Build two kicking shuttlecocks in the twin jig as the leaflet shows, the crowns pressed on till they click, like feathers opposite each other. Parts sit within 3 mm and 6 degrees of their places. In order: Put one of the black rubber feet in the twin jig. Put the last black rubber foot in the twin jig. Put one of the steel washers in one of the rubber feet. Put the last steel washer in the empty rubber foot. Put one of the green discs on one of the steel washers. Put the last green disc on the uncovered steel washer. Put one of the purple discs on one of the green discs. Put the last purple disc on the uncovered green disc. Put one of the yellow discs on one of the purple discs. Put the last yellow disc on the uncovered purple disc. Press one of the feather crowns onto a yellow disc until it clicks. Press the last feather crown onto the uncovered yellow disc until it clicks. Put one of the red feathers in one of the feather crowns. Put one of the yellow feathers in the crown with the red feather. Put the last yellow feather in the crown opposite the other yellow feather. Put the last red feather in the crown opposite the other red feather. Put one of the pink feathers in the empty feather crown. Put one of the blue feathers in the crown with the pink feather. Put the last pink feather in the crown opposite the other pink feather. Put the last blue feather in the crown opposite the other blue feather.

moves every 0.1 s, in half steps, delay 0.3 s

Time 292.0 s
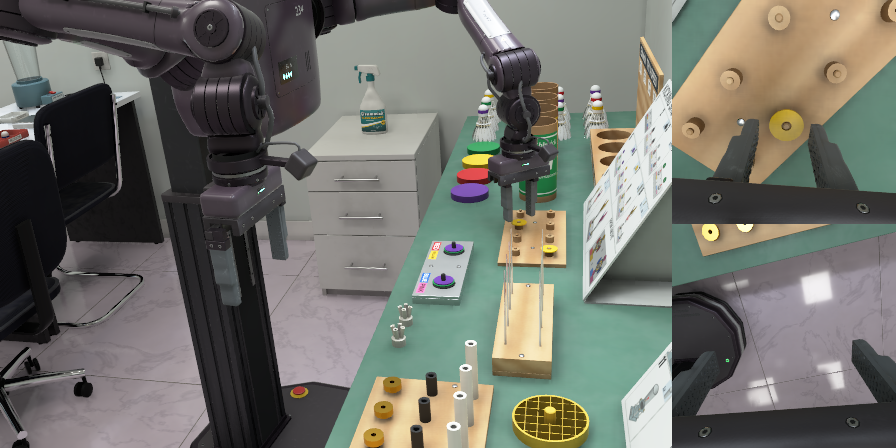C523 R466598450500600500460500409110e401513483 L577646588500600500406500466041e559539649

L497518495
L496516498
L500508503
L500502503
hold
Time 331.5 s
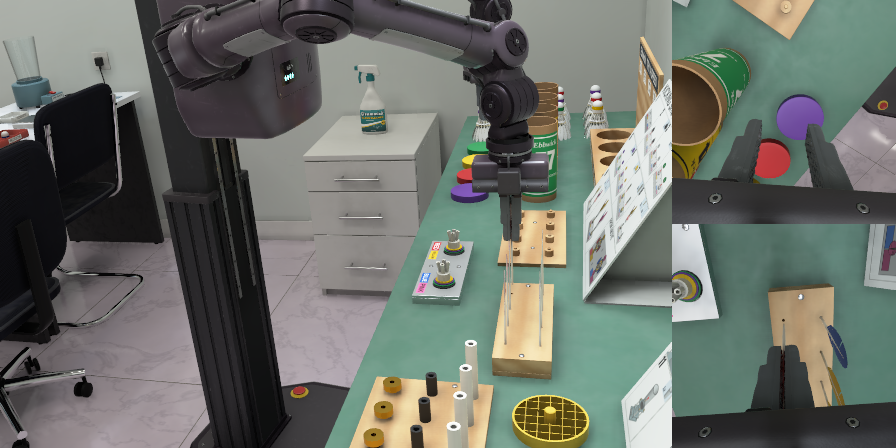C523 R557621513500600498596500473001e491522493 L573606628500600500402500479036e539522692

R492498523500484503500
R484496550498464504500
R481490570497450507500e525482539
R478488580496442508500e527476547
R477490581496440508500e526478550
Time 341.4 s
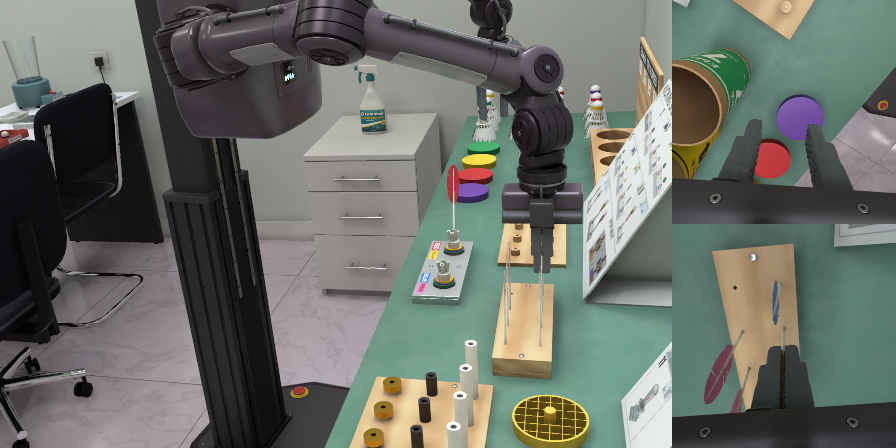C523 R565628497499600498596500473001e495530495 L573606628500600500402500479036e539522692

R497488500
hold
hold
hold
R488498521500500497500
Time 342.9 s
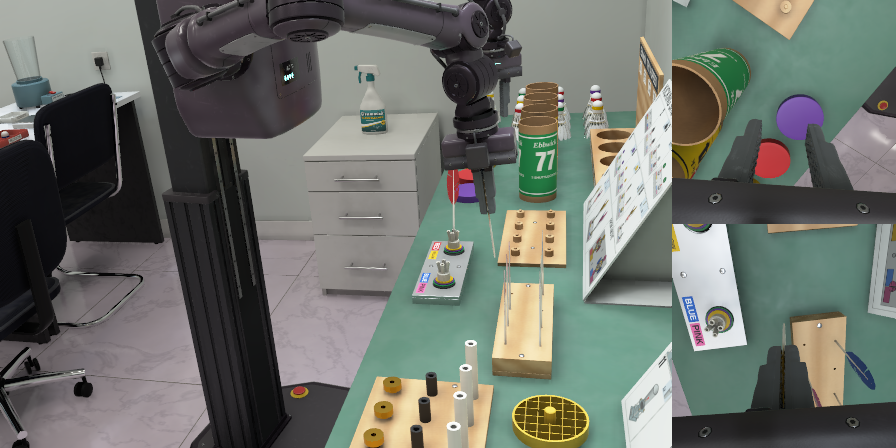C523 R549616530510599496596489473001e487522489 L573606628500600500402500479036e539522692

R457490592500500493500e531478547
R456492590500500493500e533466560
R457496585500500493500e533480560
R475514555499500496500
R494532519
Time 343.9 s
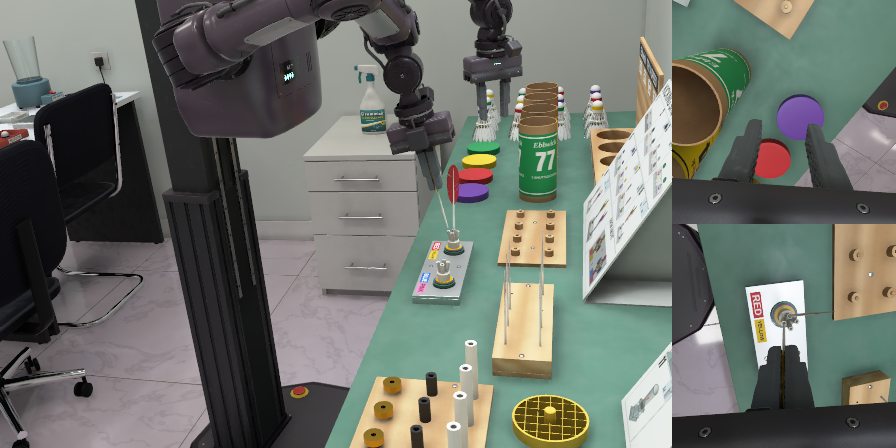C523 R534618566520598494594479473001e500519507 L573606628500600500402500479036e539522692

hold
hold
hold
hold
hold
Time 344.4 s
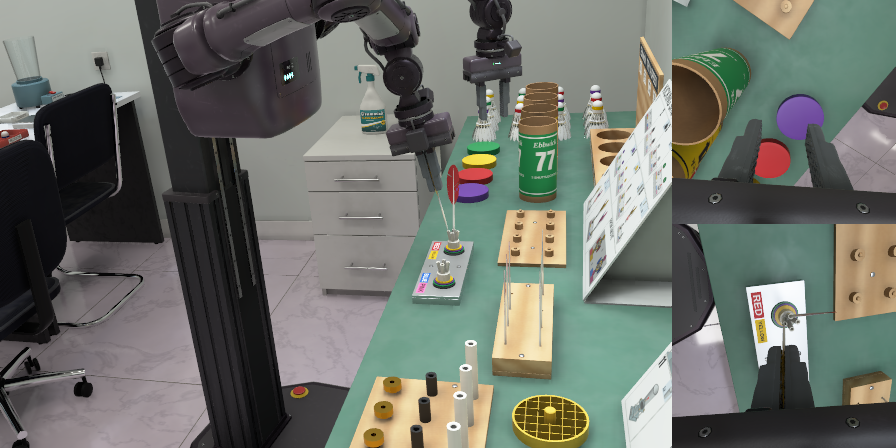C523 R534619566520598494594479473001e500519507 L573606628500600500402500479036e539522692

hold
R499500498
R498502497
R499504498
R500504500
R500506500
R499506498
R499506498
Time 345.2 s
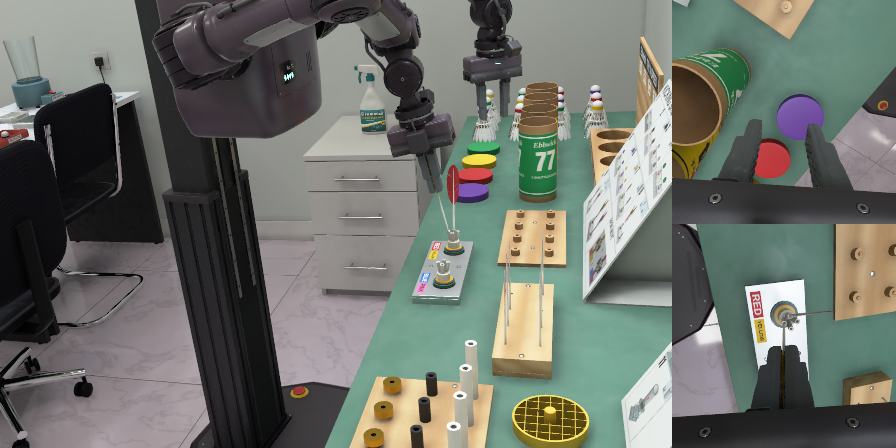C523 R535619565520598494594479473001e500519507 L573606628500600500402500479036e539522692

R499508498
R499508498
R499506498
R496506498
R496508498
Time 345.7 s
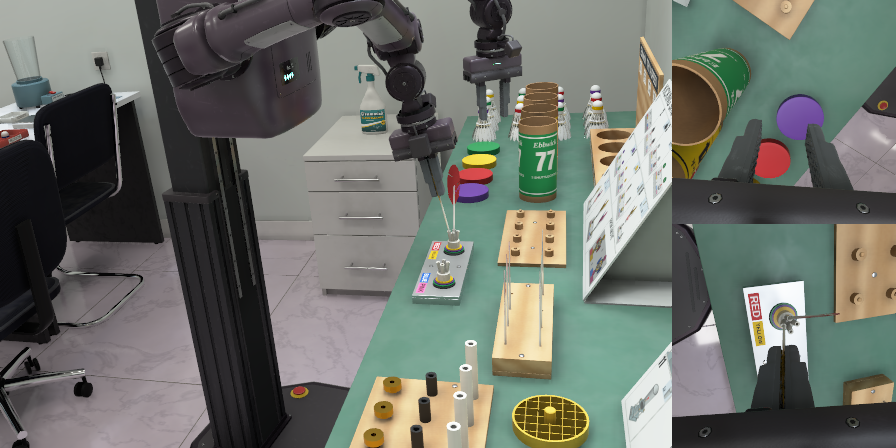C523 R535622565520598494594479473001e501521507 L573606628500600500402500479036e539522692

R499506498
hold
hold
hold
hold
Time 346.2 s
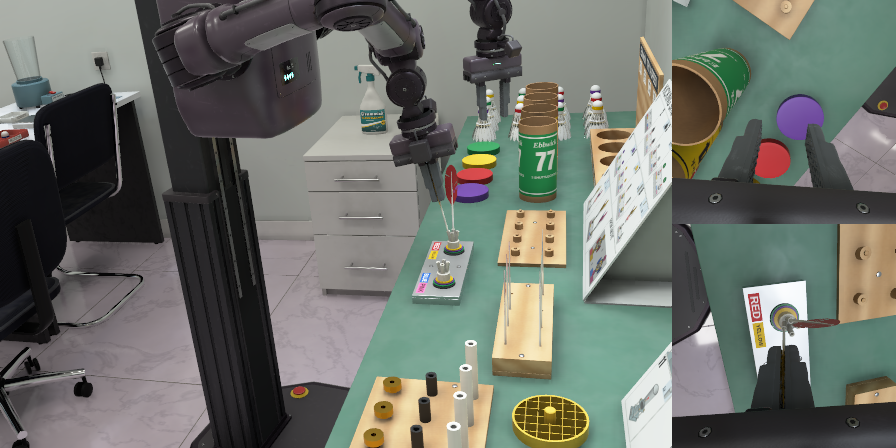C523 R535624565520598494594479473001e501522507 L573606628500600500402500479036e539522692

hold
R497500500500500500523
hold
hold
R497498500
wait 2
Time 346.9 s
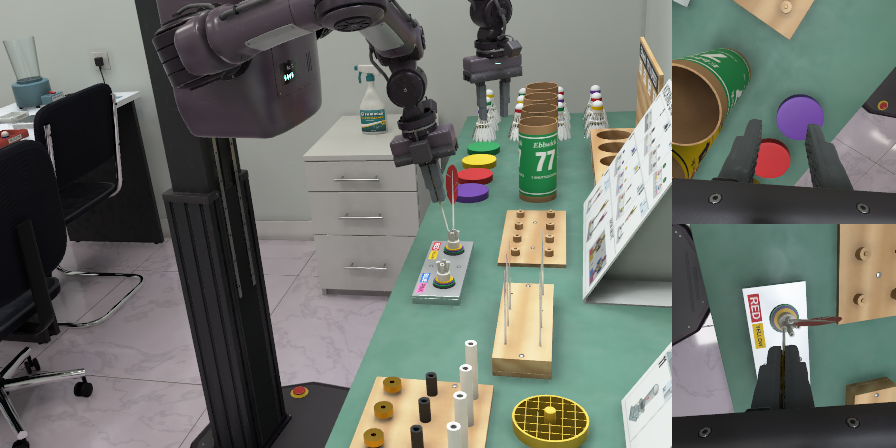C523 R535624565520598494594479473002e501522507 L573606628500600500402500479036e539522692

R496494498
R491474501
R487450502
R484426494e476456490
R489414481e461438483
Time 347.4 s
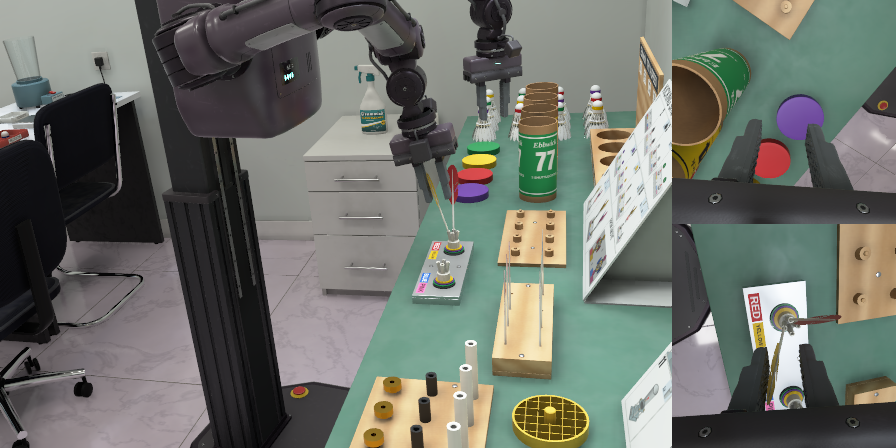C523 R535623565520598494594479473024e501522507 L573606628500600500402500479036e539522692

R504438448500500503500e451444469
R520470417500500507500e450474454
R532490401501500509500e457498450
R537500397503500508500e464506457
R534506400502500506500e472512464
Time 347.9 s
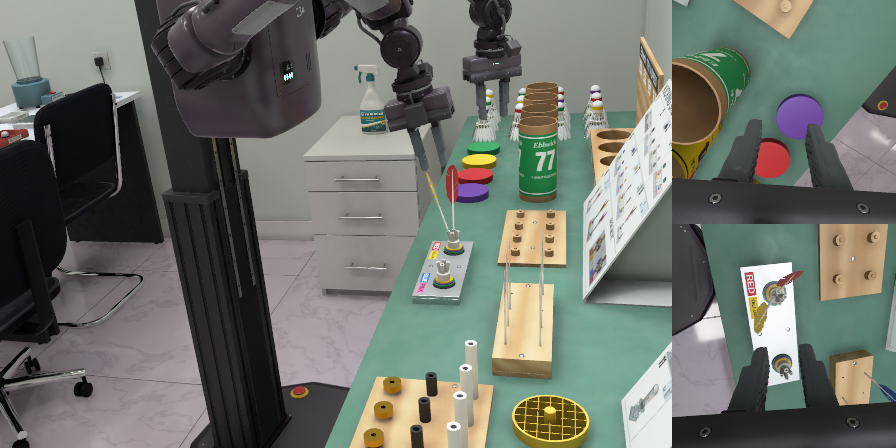C523 R534605558519598494594480473024e492509502 L573605628500600500402500479036e539522692

R530506405500500507500e479516471
R530506407500500507500e488522477
R531508406500500507500
R532508401500500507500
R535508401502500506500
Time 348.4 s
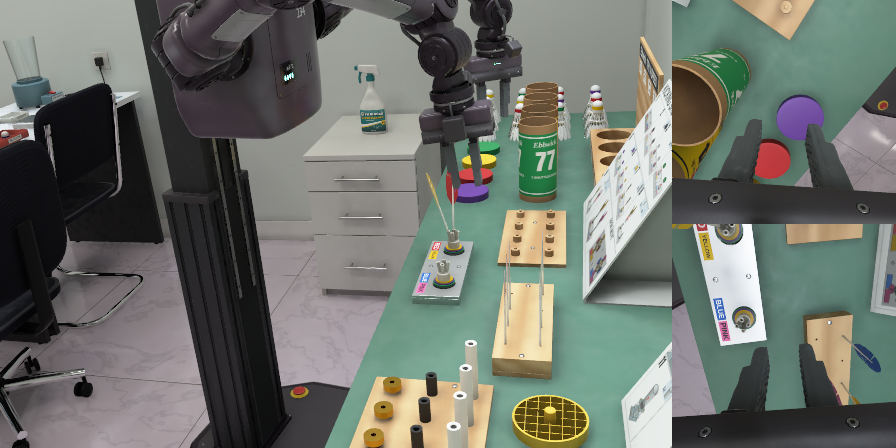C523 R545606530511599496596489473024e482511490 L573606628500600500402500479036e539522692

R537508404501500504500
R538508409499500506500
R536510410500500507500
R532510414502500506500
R521516436500500503500
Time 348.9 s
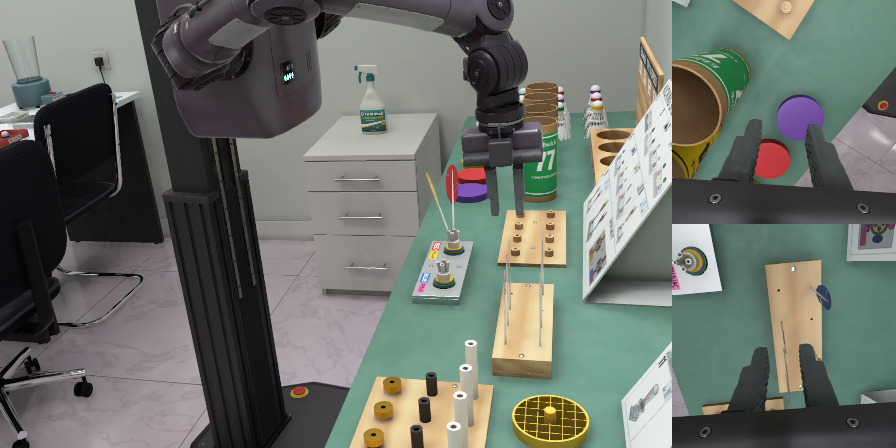C523 R555609503504600498596495473024e482515488 L573606628500600500402500479036e539522692

R509520461
R500518483
R497510495500502500500
R496506501
hold
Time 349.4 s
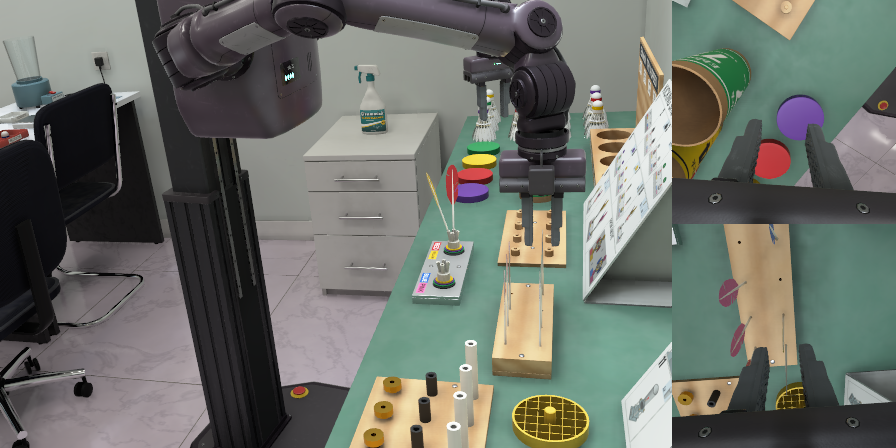C523 R562613486500600498596500473024e489520492 L573606628500600500402500479036e539522692

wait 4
R496498501
hold
R496498501
hold
hold
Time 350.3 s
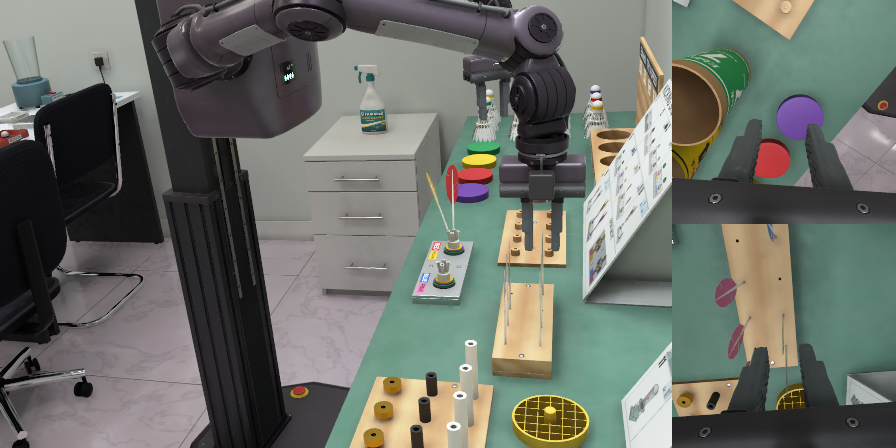C523 R561615486500600498596500472024e490522492 L573606628500600500402500479036e539522692

R496522498
R495548496
R495560496e513548498
R496558498
R496544498
R497528500499498498500
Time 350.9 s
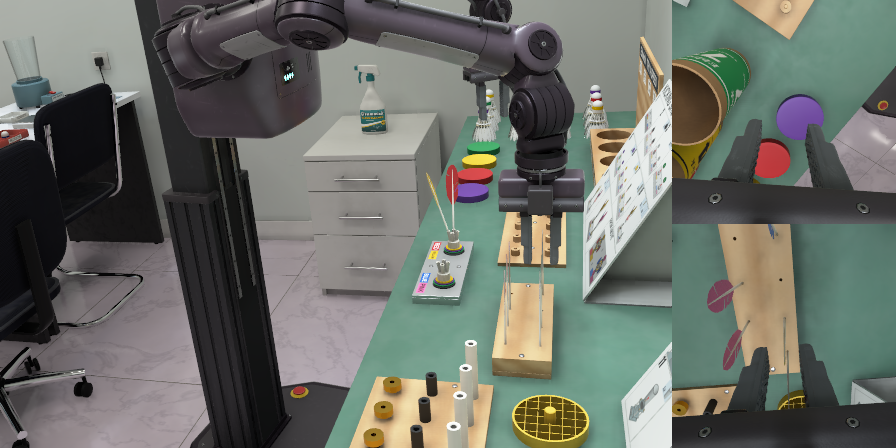C523 R561621485499600498596500472024e490524491 L573606628500600500402500479036e539522692

R496516501
R497510502500500500500
hold
hold
hold
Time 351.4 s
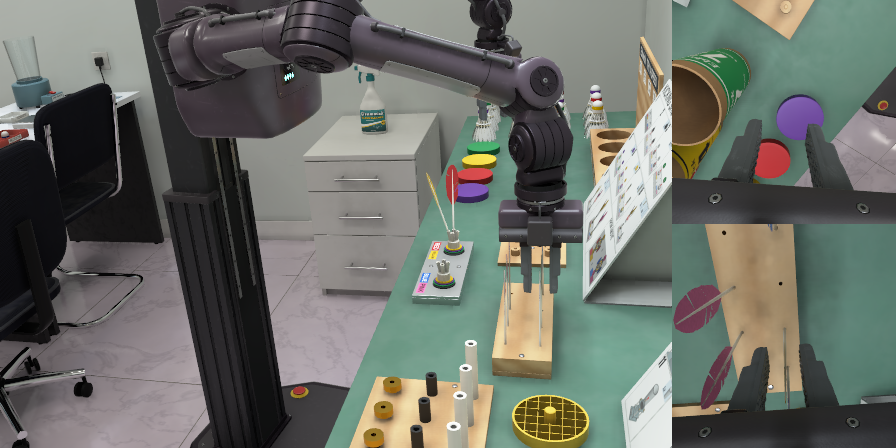C523 R561631485500600498596500473024e491532490 L573606628500600500402500479036e539522692

R497498500500500500476
hold
hold
hold
hold
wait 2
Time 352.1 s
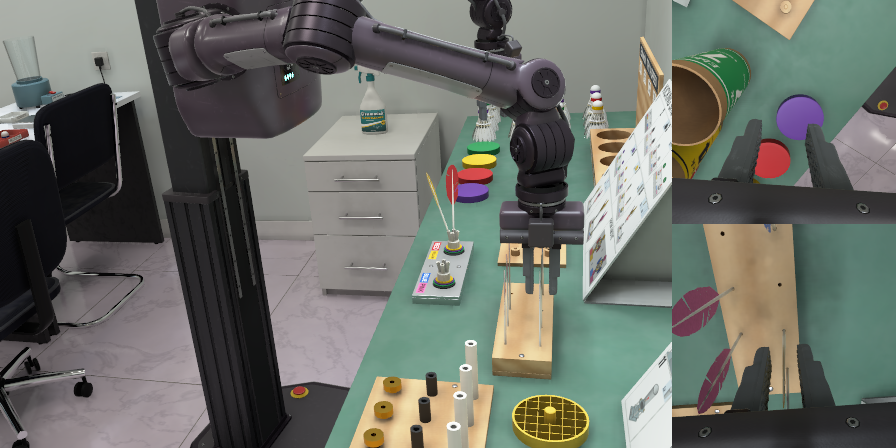C523 R561632485499600498596500473014e492532491 L573606628500600500402500479036e539522692

hold
R496494501
R496484501
R496470501
R494454499
R496450498
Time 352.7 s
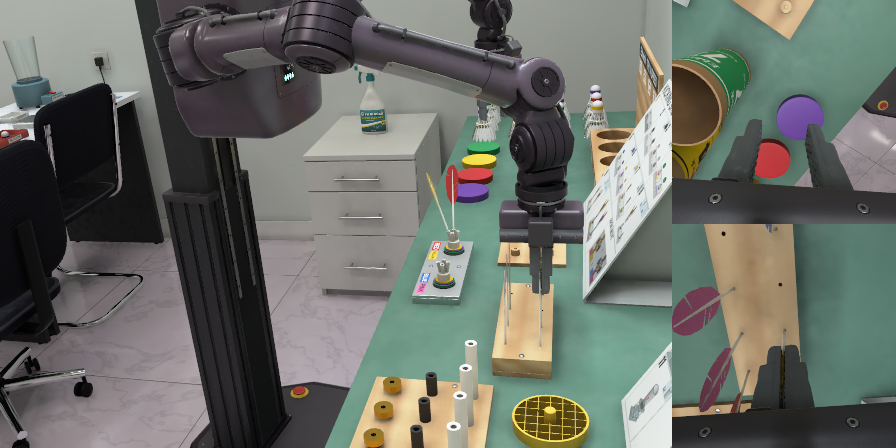C523 R561631485499600498596500473001e492532491 L573606628500600500402500479036e539522692

R497458500
R498472501
R497486500
R497496500
hold
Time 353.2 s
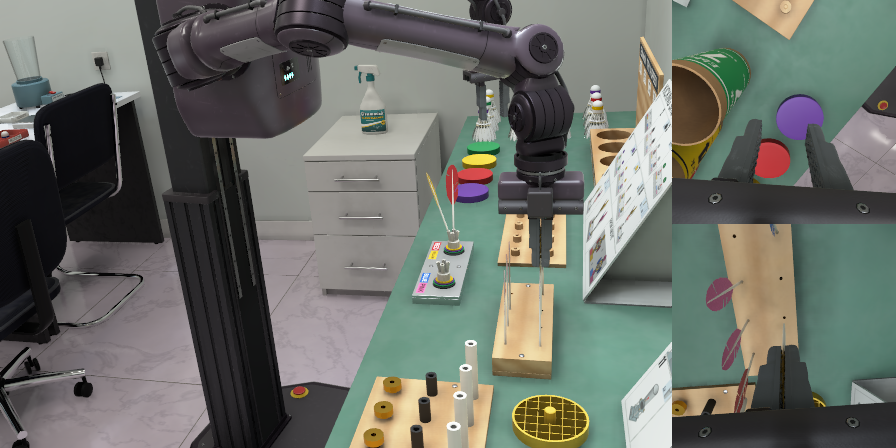C523 R561620485500600498596500473001e490526490 L573606628500600500402500479036e539522692

hold
R494476509
R493454525
R488460553502500503500
R481478580503500508500
R479492594503500508500
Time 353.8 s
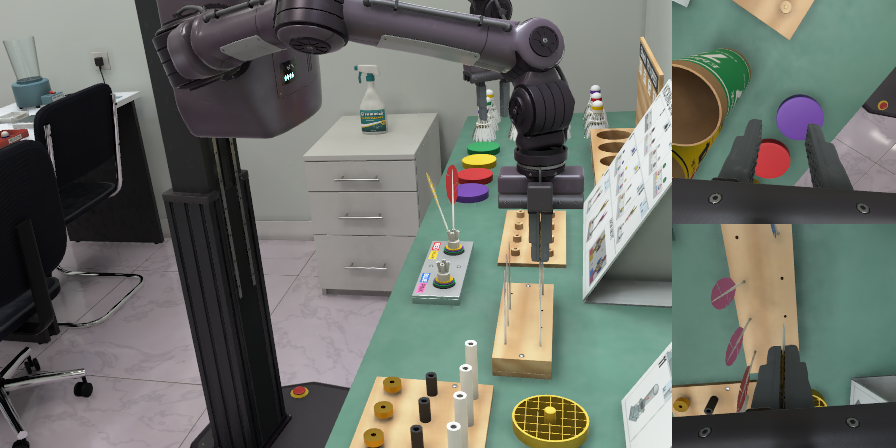C523 R561617486499600498596500473001e489525490 L573606628500600500402500479036e539522692

R480498596503500508500e519486526
R481500597503500508500e524480537
R481498597503500508500e526490536
R482498599503500508500e527492537
R484498598505500507500e529488543
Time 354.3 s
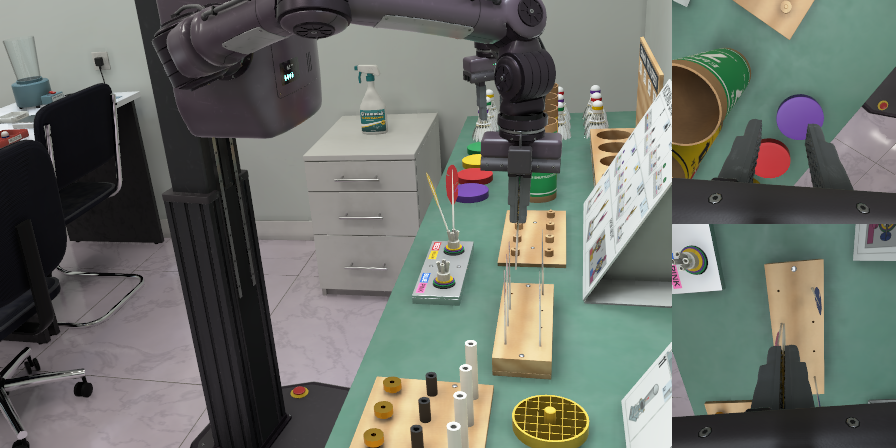C523 R557611507494600500596506473001e491520493 L573606628500600500402500479036e539522692

R480502596505500507500e527496542
R479504594503500508500
R479502594503500508500e528502546
R480502593505500507500e526496550
R480506586505500507500e524504544
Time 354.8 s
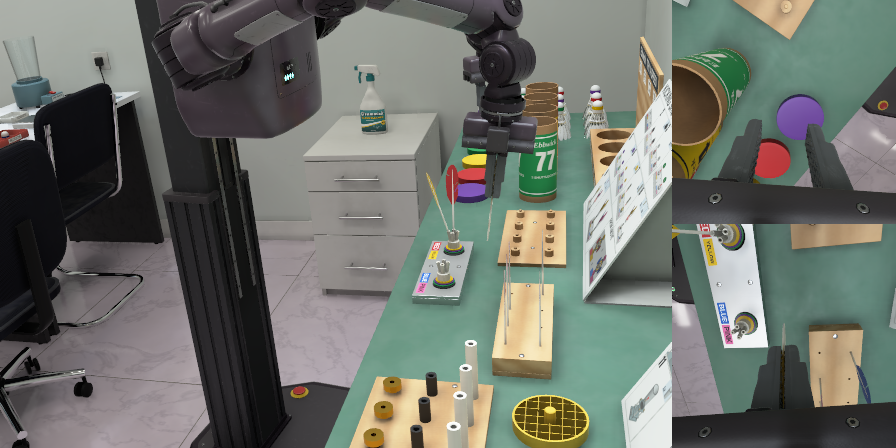C523 R553612535487599503595513473001e497516503 L573606628500600500402500479036e539522692

R478514572503500505500
R480524544502500503500
R486530515
R491522501
R494510499
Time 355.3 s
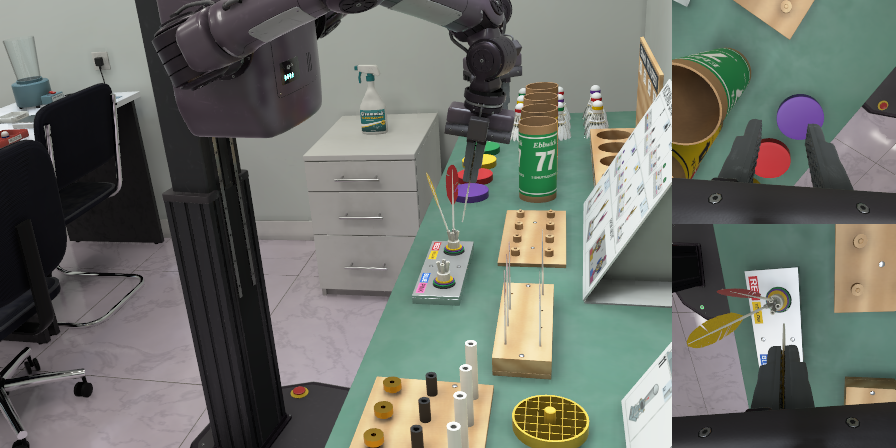C523 R548614559481598505594520473001e503518515 L573606628500600500402500479036e539522692

R496502501
hold
hold
hold
hold
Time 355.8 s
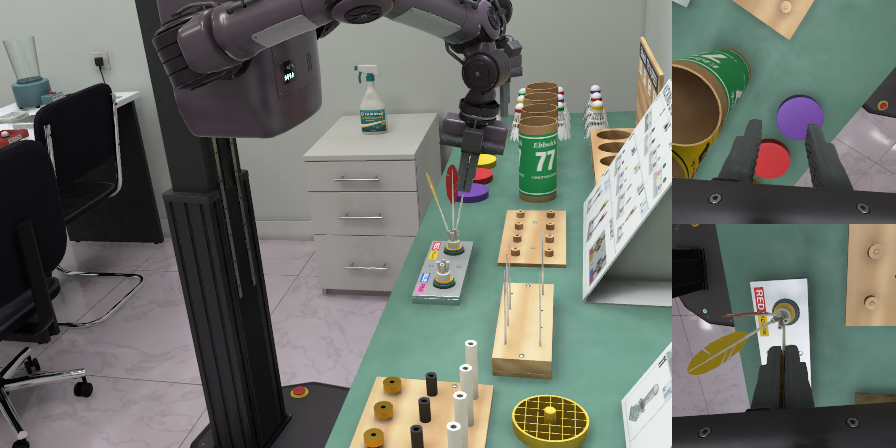C523 R546619561480598506594521473001e505521515 L573606628500600500402500479036e539522692

hold
hold
R498498497
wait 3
R498502501
R500504503
R501504502
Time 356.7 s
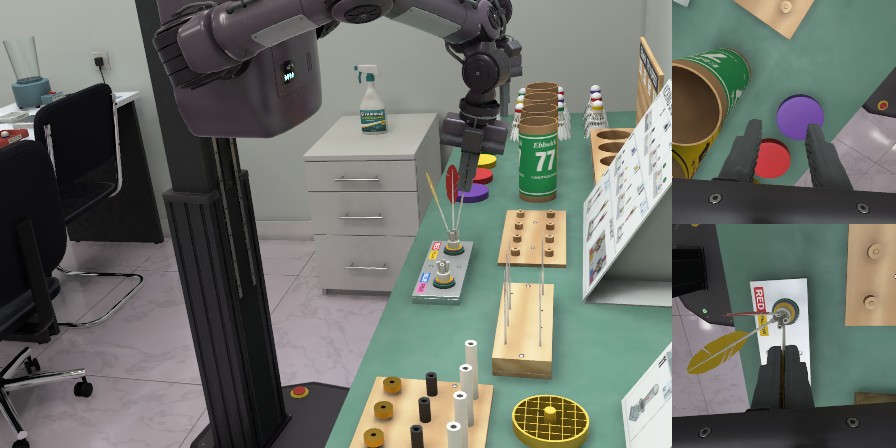C523 R546619561480598506594521473001e505521515 L573606628500600500402500479036e539522692

R501504502
R497506500
R494508499
R494508499
R496506501
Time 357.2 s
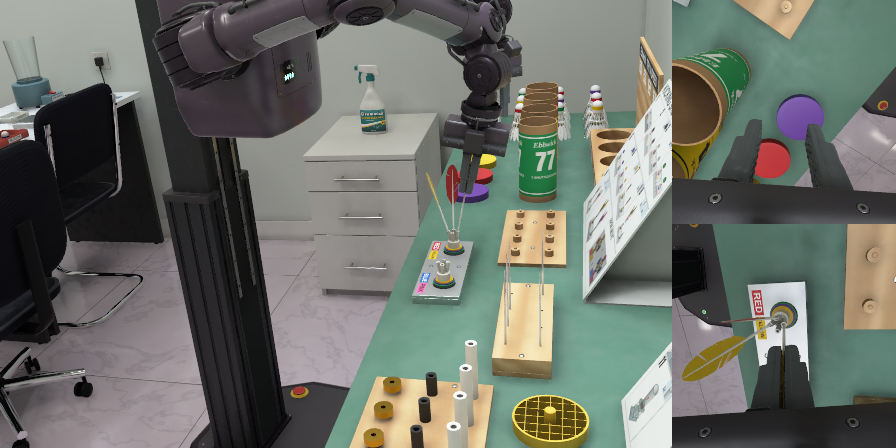C523 R547620562480598506594521474001e505522516 L573606628500600500402500479036e539522692

R496508501
R496508501
R496508501
R494508499
R494506499
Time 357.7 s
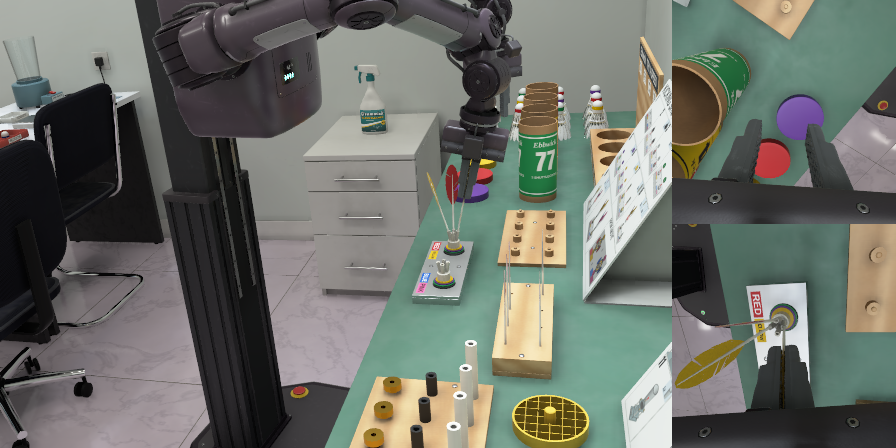C523 R546623562480598506594521474001e506523516 L573606628500600500402500479036e539522692

R496502498
hold
hold
hold
R497498500500500500523
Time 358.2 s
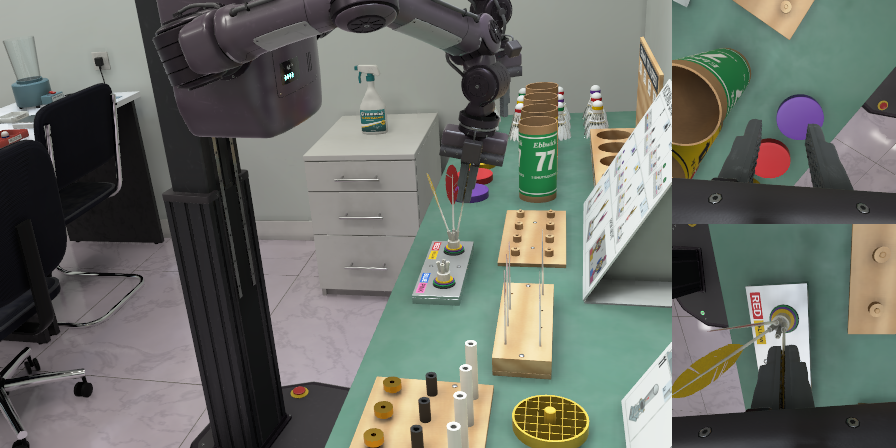C523 R546624562480598506594521473001e506524516 L573606628500600500402500479036e539522692

hold
hold
hold
hold
hold
R499496498
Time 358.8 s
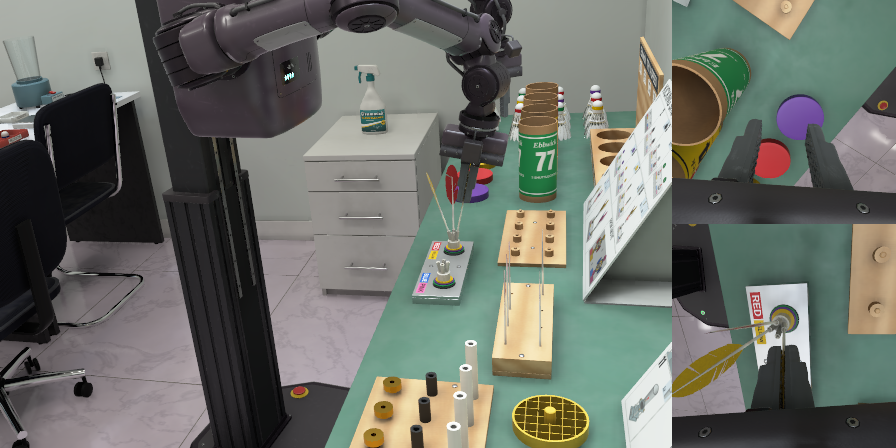C523 R546624562480598506594521474008e506524516 L573606628500600500402500479036e539522692

R503476498
R507450495
R509424489
R513412476e480438510
R508432445499500496500e472438495
